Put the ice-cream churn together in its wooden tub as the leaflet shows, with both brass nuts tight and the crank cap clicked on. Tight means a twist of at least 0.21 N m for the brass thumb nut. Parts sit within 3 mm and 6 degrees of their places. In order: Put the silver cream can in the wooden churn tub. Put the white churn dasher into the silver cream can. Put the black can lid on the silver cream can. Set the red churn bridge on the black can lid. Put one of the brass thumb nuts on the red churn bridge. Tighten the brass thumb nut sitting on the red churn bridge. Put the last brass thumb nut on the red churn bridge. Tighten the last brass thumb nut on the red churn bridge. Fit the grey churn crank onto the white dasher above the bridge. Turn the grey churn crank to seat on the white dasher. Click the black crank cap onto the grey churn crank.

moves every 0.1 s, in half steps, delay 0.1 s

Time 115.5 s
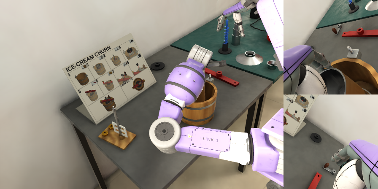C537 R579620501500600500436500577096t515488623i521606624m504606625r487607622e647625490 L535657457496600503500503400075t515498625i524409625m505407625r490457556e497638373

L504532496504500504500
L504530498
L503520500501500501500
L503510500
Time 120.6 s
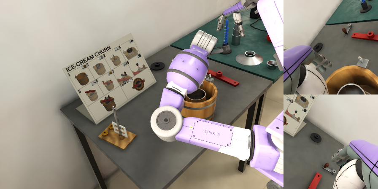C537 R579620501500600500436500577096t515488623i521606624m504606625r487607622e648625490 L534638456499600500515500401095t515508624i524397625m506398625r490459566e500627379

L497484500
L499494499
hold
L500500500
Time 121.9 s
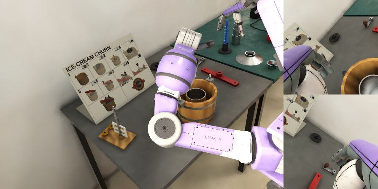C537 R579620501500600500436500577096t515488623i521606624m504606625r487607622e648625490 L514635450501600500532500405064t515493625i524413626m506414625r490459566e496627367

L430494476500484500500t500499500i500499500m500501500r500500501e494500471
L434492478500484500500t500491499i500505499m500505499r500500499
L442494480500488500500t500506500i500499499m500497500r500500501
L460496485501492501500m500498500
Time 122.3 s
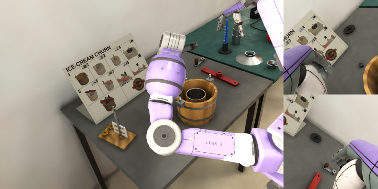C537 R579620501500600500436500577096t515488623i521606624m504606625r487607622e648625490 L498634445501600500543500410053t515485624i524417625m506418625r490459565e495627362

L478498491i500498500
L493500496500498500500
L500500500
hold
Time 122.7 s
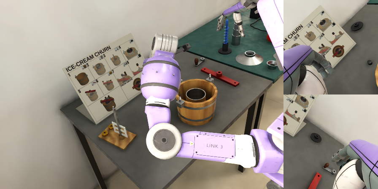C537 R579620501500600500436500577096t515488623i521606624m504606625r487607622e648625490 L495634444500600500545500411062t515492624i524415625m506415625r490459566e495627360

L497500500t500496500i500504500m500503500
L487500496499496501500i500502500m500501500
L471502490500490500500t500486499i500507500m500506499r500500498
L453504484500486500500t500499500i500501500m500501500r500500501
L437506477500482500500t500489499i500507500m500506500r500500499
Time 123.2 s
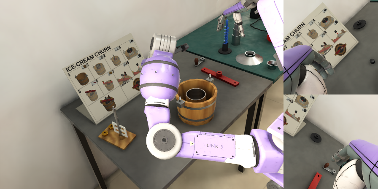C537 R580620501500600500436500577096t515488623i521606624m504606625r487607622e648625490 L491634442500600500549500413049t515483624i524420625m506419624r490459565e495627359

L428506475500480500500t500504500i500499500m500500501r500500501
L430504476500482500500i500499500
L428504475500482500500
L428502475499480501500e499494489
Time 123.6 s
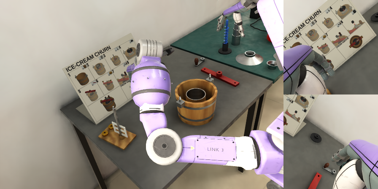C537 R579620501500600500436500577096t515488623i521606624m504606625r487607622e648625490 L476635437501600500561500420050t515485624i524420625m506420625r490459566e494628355

L428504475500480503500e499490489
L430504476501480501500
L431504475501480501500
L432504473499480501500
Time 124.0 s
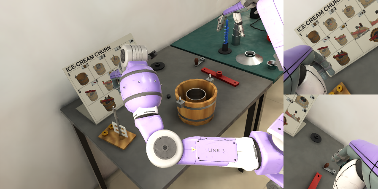C537 R579620501500600500436500577096t515488623i521606624m504606625r487607622e647625490 L461636432500600500572500430051t515486624i524419625m506419625r490459566e494627353

L442502480499484501500
L460502488500490500500
L478500494
L493500499501498501500
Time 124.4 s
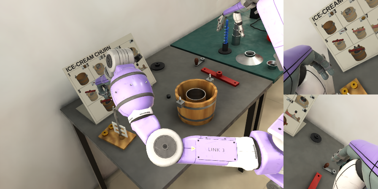C537 R579620501500600500436500577096t515488623i521606624m504606625r487607622e647625490 L450636428501600500578499438051t515486624i524419625m506419625r490459566e495627355

L500500500
hold
L500502500t500497500i500503500m500503500
L500510500t500495500i500505500m500505500
